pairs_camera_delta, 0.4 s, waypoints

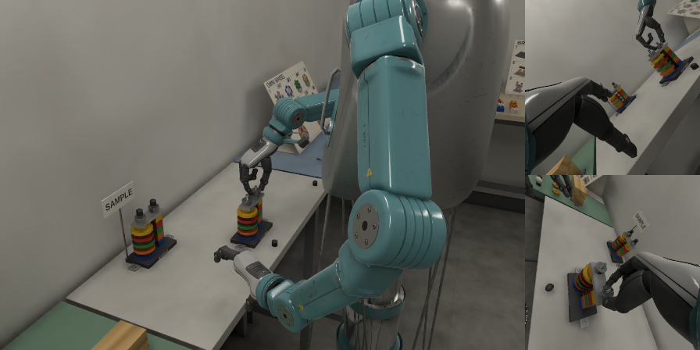R -20 37 1253, 0 90 44, -92 17 -34, 11, tips 9 27 124, 20 62 126, 7 45 69. L -56 223 978, -41 48 78, 49 83 -25, 96, tips 15 12 123, 21 -106 124, 4 -106 125. Base. Camera 710, 0 -90 -44

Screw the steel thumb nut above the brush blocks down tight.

R: position x=+0 y=+0 z=+0 rotation rx=+0.0 ry=+0.1 rz=+0.0 grip=+6 thumb thumb_x=+6 thumb_y=-4 thumb_z=+0 index index_x=-4 index_y=+5 index_z=+0 middle middle_x=+0 middle_y=+0 middle_z=-1 | base forward=+0 left=+0 turn_left=+0.0
